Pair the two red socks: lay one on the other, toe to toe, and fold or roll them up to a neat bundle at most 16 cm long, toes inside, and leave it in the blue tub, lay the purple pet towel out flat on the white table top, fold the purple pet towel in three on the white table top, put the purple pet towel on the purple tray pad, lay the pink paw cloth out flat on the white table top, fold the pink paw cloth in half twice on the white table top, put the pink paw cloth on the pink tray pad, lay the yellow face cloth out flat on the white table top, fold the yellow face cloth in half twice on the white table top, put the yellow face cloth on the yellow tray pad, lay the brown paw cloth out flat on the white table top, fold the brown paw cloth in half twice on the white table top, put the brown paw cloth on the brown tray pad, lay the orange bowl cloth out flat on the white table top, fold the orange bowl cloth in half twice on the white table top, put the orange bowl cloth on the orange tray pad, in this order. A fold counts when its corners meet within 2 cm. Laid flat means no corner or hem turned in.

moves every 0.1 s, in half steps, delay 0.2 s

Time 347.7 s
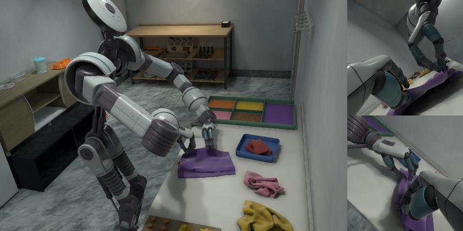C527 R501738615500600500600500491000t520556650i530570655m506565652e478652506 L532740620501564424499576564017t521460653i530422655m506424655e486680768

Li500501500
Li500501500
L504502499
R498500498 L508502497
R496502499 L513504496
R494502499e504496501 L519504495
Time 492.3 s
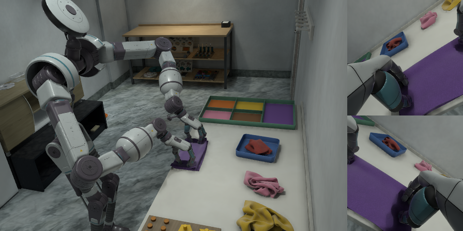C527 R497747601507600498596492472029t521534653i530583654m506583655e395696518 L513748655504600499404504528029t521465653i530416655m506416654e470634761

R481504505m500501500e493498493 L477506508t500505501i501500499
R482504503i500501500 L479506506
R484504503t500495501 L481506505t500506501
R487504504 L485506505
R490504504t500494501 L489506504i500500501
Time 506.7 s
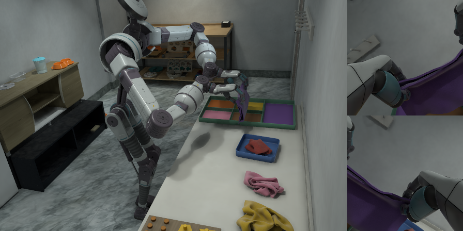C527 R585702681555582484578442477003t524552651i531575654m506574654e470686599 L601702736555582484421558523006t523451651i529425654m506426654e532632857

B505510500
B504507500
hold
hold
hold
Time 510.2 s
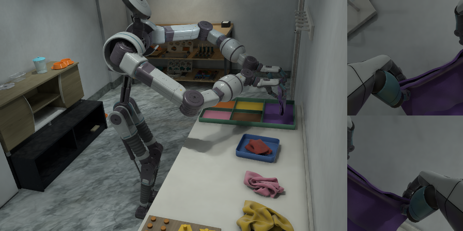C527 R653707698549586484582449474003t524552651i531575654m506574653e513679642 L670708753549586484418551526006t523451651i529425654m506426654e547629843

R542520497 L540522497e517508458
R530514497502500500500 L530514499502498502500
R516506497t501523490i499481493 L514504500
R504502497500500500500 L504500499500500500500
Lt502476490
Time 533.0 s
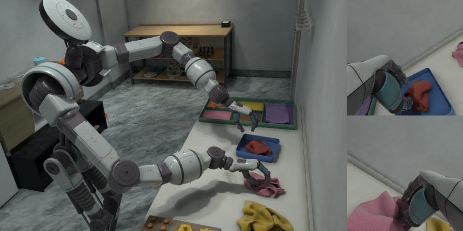C527 R587744546554582482578443474021t522538652i530579654m506580654e436696507 L587720633523597493407524529036t521470653i530414655m506414654e484616719

R494504501t502520492i499486495m500492497
Rt502515494m500494498
Rt502512496i499490497m500497500
Rt502509498i500491498
Rt501506498i500492498m500500501
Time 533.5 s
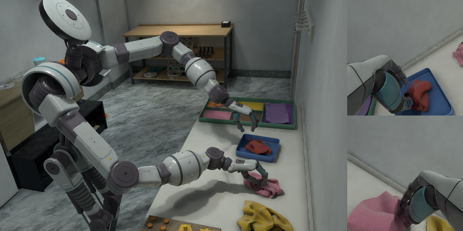C527 R586744546554582483578443474000t522552649i529571652m506570651e435697507 L587720632523597493407524529036t521470653i530414655m506414654e484616719

Rt501502500i500494499m500501501
Rt500499501i500496500m500501502
Rt500497502i500498500m500502502
Rm500501501
Rt500497501
Ri501501501
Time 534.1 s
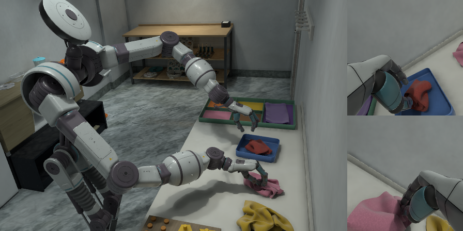C527 R586744546554582482578443474001t521549651i529569653m506571654e435697507 L587720633523597493407524529036t521470653i530414655m506414654e484616719

Rt500497501
Ri500502501m500500501
Ri500501500
Rt500501500i500499499
R498502500t501503499i500498499m500499499
R498500500t501512496i500492497m500496498
R498498500t503521492i499487495m500492497
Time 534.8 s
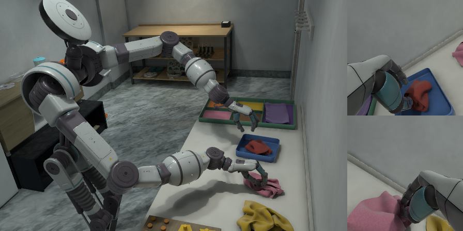C527 R586744546554582482578443474004t521546652i530570654m506572654e435697507 L587720633523597493407524529036t521470653i530414655m506414654e484616719

Rt503525489i499484493m500491496
R498498500
Ri500482493
Rt504517492i500485494
hold
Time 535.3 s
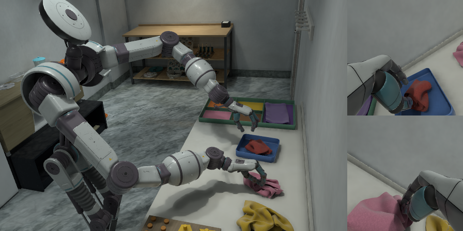C527 R585744546554582482578443474000t521557649i529566652m506564651e435697506 L587720633523597493407524529036t521470653i530414655m506414654e484616719

Rt504518492i499485493m501497499
hold
R500496500
R498488500i499484493e503492491
R496478501
R496470501
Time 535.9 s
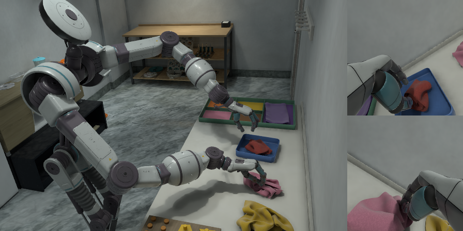C527 R585743546554582482578443474000t521557649i530566653m506563651e435696506 L587720633523597493407524529036t521470653i530414655m506414654e484616719

R494464501
R492458501m500497499
R492456501500500502500e502482479
R492456501501500506500
R494452501501500508500m500497499
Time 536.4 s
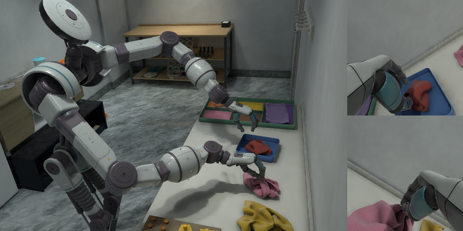C527 R583733547554582483578443474000t520557649i529566653m506563651e435693502 L587720633523597492407524529036t521470653i530414655m506414654e484616719

R494456501504500510500t505518492
R494464501503500508500t502489505i501504502m500506504
R494470501501500506500t502492505i501501502m500502504
R496480501501500506500t501495504i501499501m500502503
R498488500i500495500
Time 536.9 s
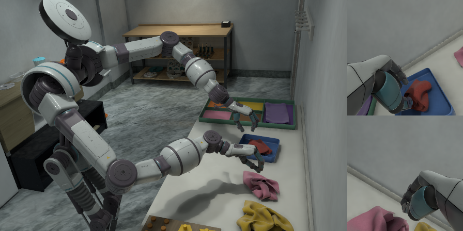C527 R581724547549586484581448473000t520554651i529568654m506564653e436689498 L587720633523597492407524529036t521470653i530414655m506414654e484616719

Rt501512496i500491497m500496498
Rt502518493i500488495m500494497
Rt503520492i500487495m500494497
Rt503524490i499484493m500493496
Rt504525489i498483492m501493496
Rt503522491i498485493m501494497
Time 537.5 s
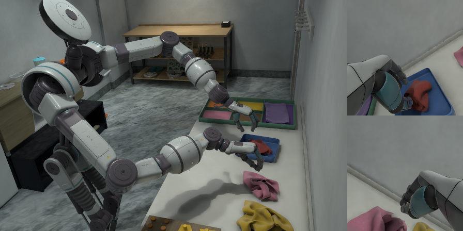C527 R581722547547587484583450473000t521554652i531565655m506562653e437688498 L587720632523597493407524529036t521470653i530414655m506414654e484616719

hold
Rt504525489i500482492m500494497
Rt504524490i500483493
Rt504523490
Rt504521491i499485493m501495497
Rt503517493i499487495m501496498
Rt503519492i499486494
Rt504522490i500484493m501494497
Rt503520491i499485493m500495497
Rt504521491i498484493m500494497
Rt504525489i498482492m500493496
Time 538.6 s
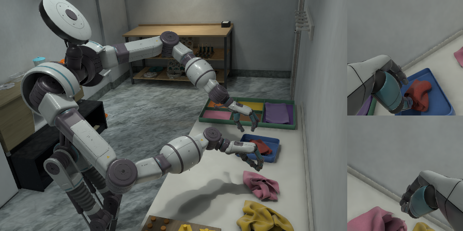C527 R581722547547587484583450473000t521555652i531565654m506562653e437688498 L587720633523597493407524529036t521470653i530414655m506414654e484616719

hold
Rt504523490i498483493m501494497
Rt503519492i495487494m501495498
Rt503517493i495488495m501496498
Rt504516493
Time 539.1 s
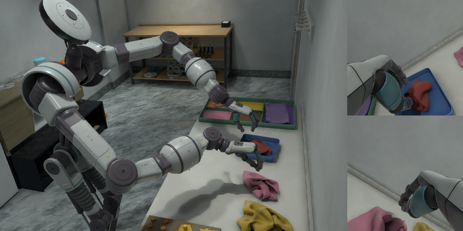C527 R581722547547587484583450473000t520557652i531565654m506562653e437688498 L587720633523597493407524529036t521470653i530414655m506414654e484616719

Rt504516494i499487495
hold
Rt504516493
Rt503514494i499488495m500496498
hold
Rt504517493i498486494m501495498
Rt504518493i498486494
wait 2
Rt504515494i500488495m500496498
hold
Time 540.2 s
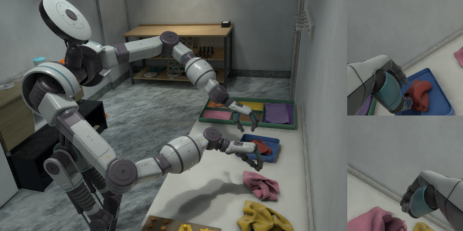C527 R581722547547587484583450473000t520556652i531565655m506562654e437688498 L587720633523597493407524529036t521470653i530414655m506414654e484616719

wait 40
R502504500498500500500t503512495i499489496m501497498
R506506499496502501500t503505498i499494497m500500499
R508510501492502503500t502494501i499502500m500506501e514492510
R511514502491504506500i499501500m500504501
R512518500491504506500t501491501i499504500m500507501
R512522500489504506500t501495501i500501500m500502500
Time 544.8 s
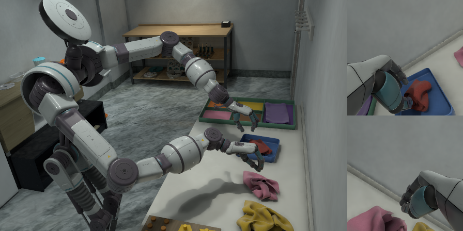C527 R582723547546587481583451474000t520554652i530567655m506565654e439687500 L587720632523597493407524529036t521470653i530414655m506414654e484616719

R512524498489504506500t500494501i500504500m500505500
R510524500489504506500t500497500i500502500m500502500
R508528501489504504500t500495500i500505500m500505500
R508528501490504504500t501493500i500507500m500507500
R506534499t501490500i500510500m500510500e509502517
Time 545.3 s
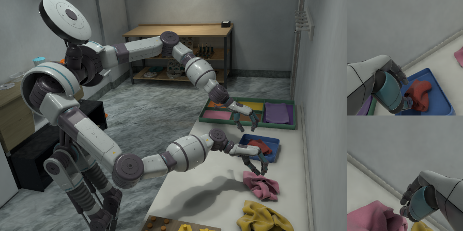C527 R585729546540587471585453476005t521545653i530571655m506571654e443687506 L587720632523597493407524529036t521470653i530414655m506414654e484616719

R504536499t500489500i500511500m500511500
R506534497t500488500i500512500m500511500
R508528499t500491500i500509500m500509500
R520518497
R530512495
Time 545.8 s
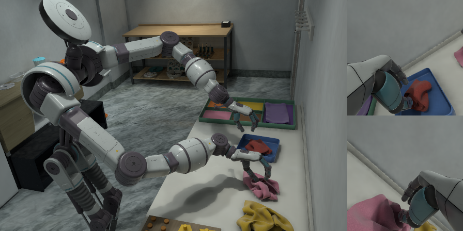C527 R587738546538586467585453476035t521531653i530586654m506586654e445689510 L587720632523597493407524529036t521470653i530414655m506414654e484616719

R533506494
R529504493
R523500494
R518498497
hold
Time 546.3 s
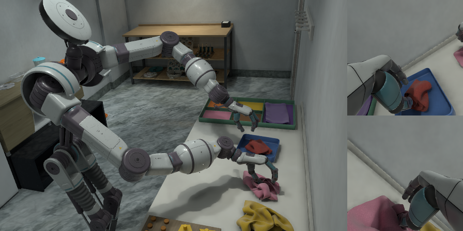C527 R594741545538586467585453476042t521527653i530589654m506590654e449687516 L587720633523597493407524529036t521470653i530414655m506414654e484616719

R502500500
R500500500
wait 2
R502500500501500504500
R502502502502498510500
R504502501502496514500e514480498
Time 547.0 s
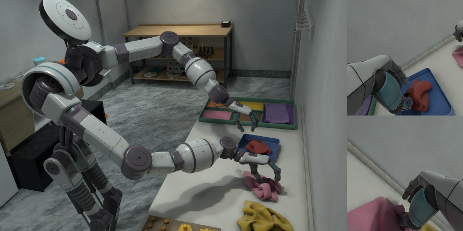C527 R595740544538586468585453476042t521527653i530589654m506590654e450686517 L587720632523597493407524529036t521470653i530414655m506414654e484616719

R504504501505494517500
R506502499506494521500
R506502501506494523500
R506502501506494523500
R506502501506494521500
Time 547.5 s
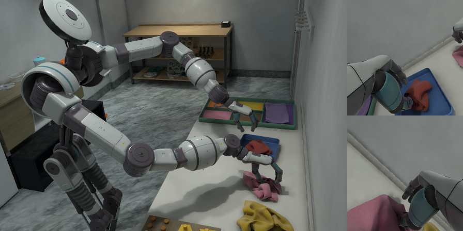C527 R596742545526592472592467478042t521527653i530589654m506590654e454681518 L587720632523597493407524529036t521470653i530414655m506414654e484616719

R504502499505496515500
R504500499504496511500
hold
hold
hold
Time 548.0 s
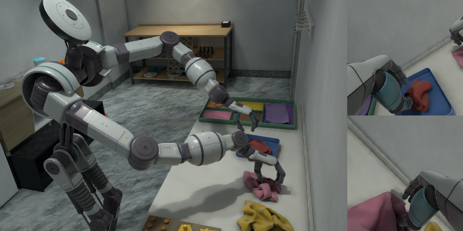C527 R597742545513596476597483481042t521527653i530589654m506590654e458677521 L587720633523597493407524529036t521470653i530414655m506414654e484616719

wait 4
R500502498
hold
hold
hold
R498500500t500502500i500499500m500499500
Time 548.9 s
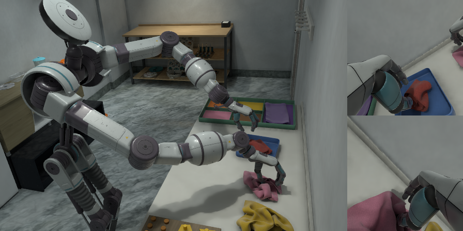C527 R597743545513596477597483481042t521527653i530589654m506590654e457677521 L587720632523597493407524529036t521470653i530414655m506414654e484616719

R496500501t500504500i500495500m500496500
R494502501t500505500
R494500501t500504500i500495500m500496500
R492500501t500504500i500495500m500496500
R492500501t500503500i500495500m500496500
R492502501t500503500i500495500m500496500
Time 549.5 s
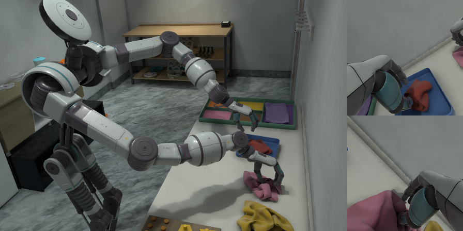C527 R595743545513596477597482481031t522532653i530583655m506585654e456678519 L587720633523597492407524529036t521470653i530414655m506414654e484616719

R494500501t500504500i500495500m500496500
R494500501i500495500m500496500
R494500501t500505500i500495500m500494500
R494500501i500495500
R494500501t500504500i500495500m500495500
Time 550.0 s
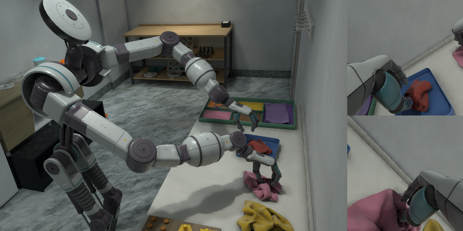C527 R593743545513596477597482481019t522537653i530575655m506578654e455679518 L587720633523597492407524529036t521470653i530414655m506414654e484616719

R492500501t499504500i500495500m500495500
R492502501t499504500i500495500m500495500
R496500501t500504500i500494500m500495500
Rt500505500i500494500m500495500
Rt500505500i500494499m500495500
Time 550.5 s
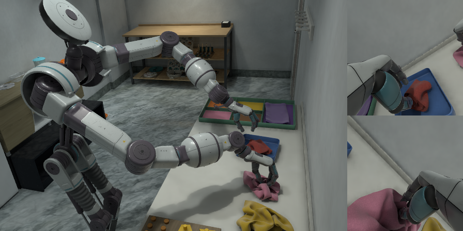C527 R592743545513596477597482481006t521543653i530568655m506570654e454680516 L587720632523597492407524529036t521470653i530414655m506414654e484616719

Rt500505500i500494499m500495500
Rt500507500m500495500
Rm500495500
Rt501511497i499492497m500497499
Rt503523492i499484494m500493497
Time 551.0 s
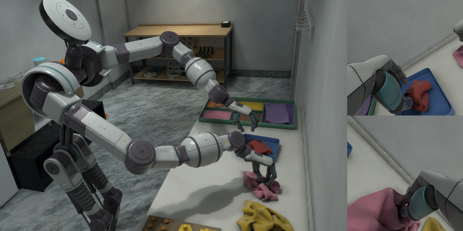C527 R592743545513596477597483481000t520546655i530565656m506563655e454680517 L587720633523597493407524529036t521470653i530414655m506414654e484616719

Rt505534486i498476490m501490495
Rt505536484i498474488m501490494
Rm501491495
Ri497476489
R500498500
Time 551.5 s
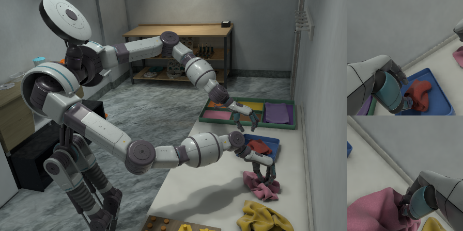C527 R592743545513596477597483481000t520548654i530564655m506560654e454680517 L587720633523597493407524529036t521470653i530414655m506414654e484616719

R500492502
R498484502
R496472503
R496464501e503484485
R494458501
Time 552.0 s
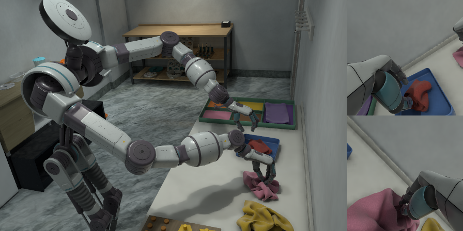C527 R592740546513596477597482482000t521548654i532564656m505560654e454679515 L587720633523597492407524529036t521470653i530414655m506414654e484616719

R492456501
R490460504504500499500
R492458503508500499500
R490456502508498497500
R488456502508498497500
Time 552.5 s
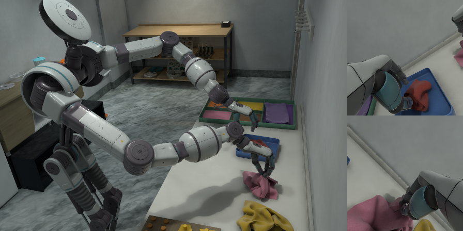C527 R590730547514597478597482481000t521548654i532564656m505560654e454677511 L587720633523597493407524529036t521470653i530414655m506414654e484616719

R486460502508498497500e491490471
R488458500508498497500
R488460500508498497500
R486464502508500499500
R488472502506500499500
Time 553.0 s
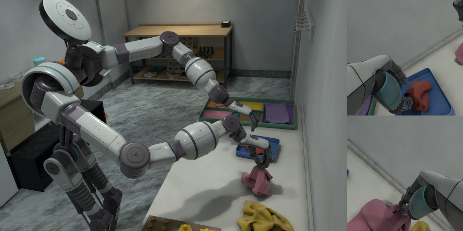C527 R587717548518597486596479482000t521548654i532564656m505559653e450675503 L587720632523597492407524529036t521470653i530414655m506414654e484616719

R492480503504498499500
R496490501
hold
hold
hold
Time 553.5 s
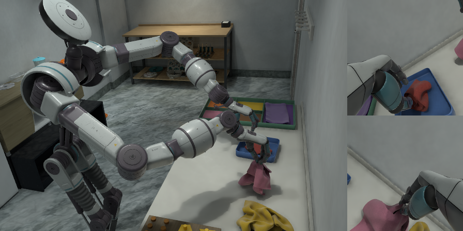C527 R585713548519598489596479482000t521548654i532564656m505559653e449674501 L587720633523597492407524529036t521470653i530414655m506414654e484616719

hold
hold
hold
hold
hold
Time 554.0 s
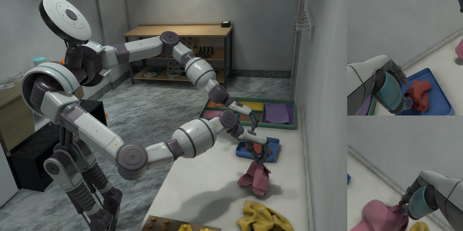C527 R585713548519598489596480482000t521548654i532564656m505558653e449674501 L587720633523597493407524529036t521470653i530414655m506414654e484616719

hold
hold
hold
hold
hold
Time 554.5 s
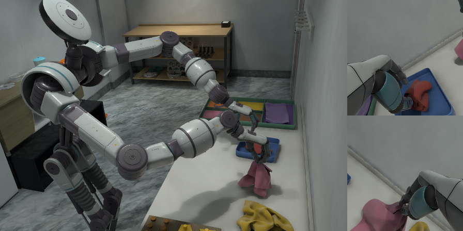C527 R585713548519598489596480482000t521548654i532564656m506558653e449674501 L587720633523597493407524529036t521470653i530414655m506414654e484616719

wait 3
R494492501502500498500
R488482500501500496500
R480470500501500496500
R474462503501500496500
R472458505501500494500
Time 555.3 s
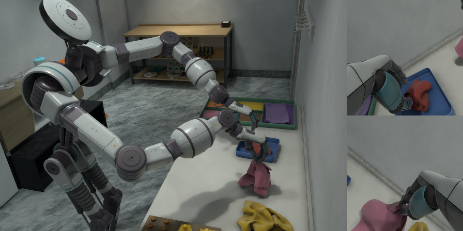C527 R583709548521597490596477482000t521548654i532564656m506558653e447675498 L587720633523597492407524529036t521470653i530414655m506414654e484616719

R470456505503498493500e483494471
R468454506503498493500
R470452503503500493500
R470454503501500494500
R470454503501498494500
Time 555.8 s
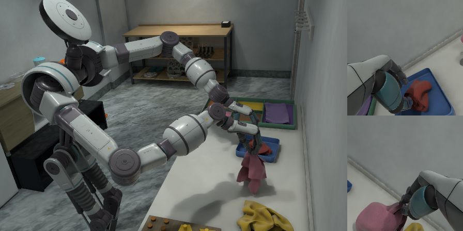C527 R575698549527596492594472482000t521548654i532564656m506558653e443674491 L587720632523597492407524529036t521470653i530414655m506414654e484616719

R472456503501498494500e486490476
R474460503503500495500
R480468501501500496500
R484478503
R492488501
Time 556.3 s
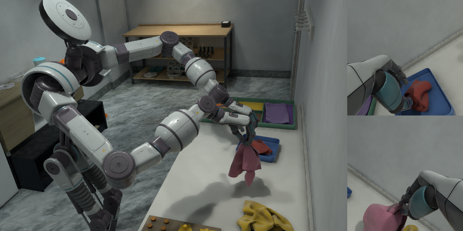C527 R568687550533594493592466482000t521548654i532564656m506558653e439672486 L587720632523597492407524529036t521470653i530414655m506414654e484616719

R498494500502500500500
hold
R500500500500500500500
hold
R500500500
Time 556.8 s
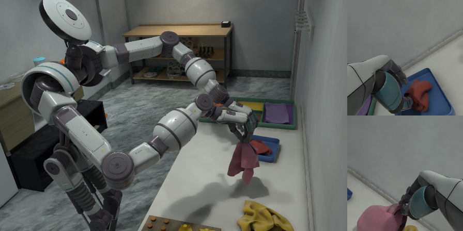C527 R567685550533594494592466482000t521548654i532564656m506558653e439672485 L587720633523597493407524529036t521470653i530414655m506414654e484616719

hold
hold
hold
hold
hold
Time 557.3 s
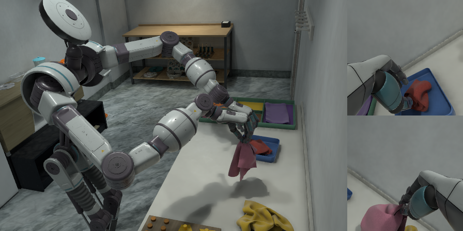C527 R567685550533594493592466482000t521548654i532564656m506558653e439672486 L587720633523597493407524529036t521470653i530414655m506414654e484616719

hold
hold
hold
hold
hold
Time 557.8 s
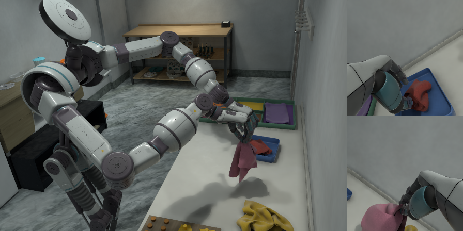C527 R567685550533594493592466482000t521548654i532564656m506558653e439672486 L587720633523597493407524529036t521470653i530414655m506414654e484616719

hold
hold
hold
hold
hold
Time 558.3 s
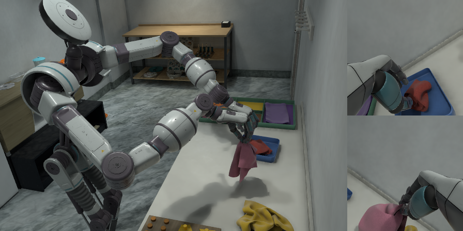C527 R567685550533594493592466482000t521548654i532564656m506558653e439672486 L587720633523597493407524529036t521470653i530414655m506414654e484616719

hold
hold
hold
hold
hold
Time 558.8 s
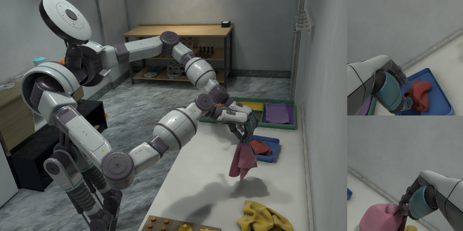C527 R567685550533594493592466482000t521548654i532564656m506558653e439672486 L587720632523597493407524529036t521470653i530414655m506414654e484616719

hold
hold
hold
hold
hold
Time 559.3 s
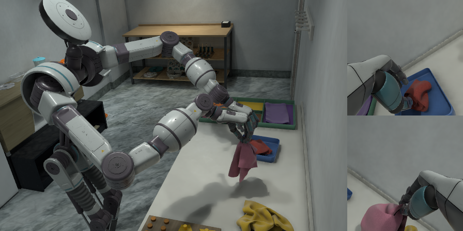C527 R567685550533594493592466482000t521548654i532564656m506558653e439672486 L587720632523597493407524529036t521470653i530414655m506414654e484616719

hold
hold
hold
hold
hold
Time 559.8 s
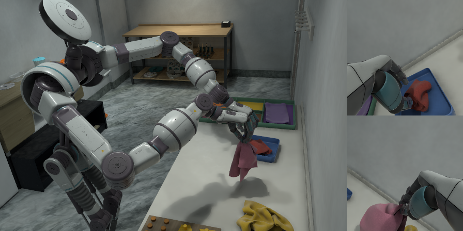C527 R567685550533594493592466482000t521548654i532564656m506558653e439672486 L587720633523597493407524529036t521470653i530414655m506414654e484616719

hold
hold
hold
hold
hold
hold
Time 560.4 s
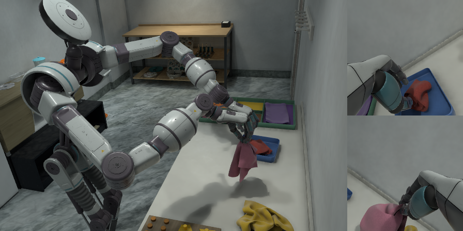C527 R567685550533594493592466482000t521548654i532564656m506558653e439672486 L587720633523597493407524529036t521470653i530414655m506414654e484616719

hold
hold
R496492501500500498500 L490496502496498499500
R492484503499498496500 L480492503489494496500
R489474506499498496500 L468486506481492495500
R485466509499496496500 L460480503477490494500i500499500
